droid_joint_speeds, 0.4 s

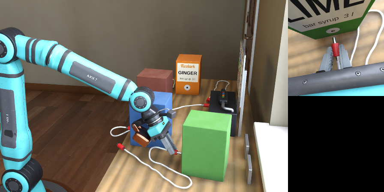R joints 14 -1 116 -8 34 -167, 708 -174 56, 49 -20 -85, -37 -93 1, 16. Base. Camera 582 -1279 717, 2 93 -37, 100 -3 -2

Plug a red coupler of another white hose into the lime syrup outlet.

[0.00, 0.00, 0.00, 0.00, 0.00, -0.01, 1.00, 0.000, 0.000, 0.000]
